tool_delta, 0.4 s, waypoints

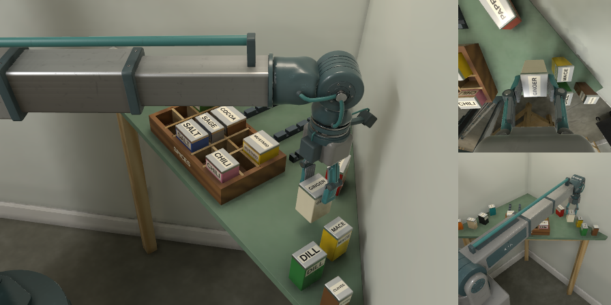R 165 597 581, 0 100 0, 57 0 -82, 44. Camera 711, 0 66 75, 100 0 0

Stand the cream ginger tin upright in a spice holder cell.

R491456450500500519490
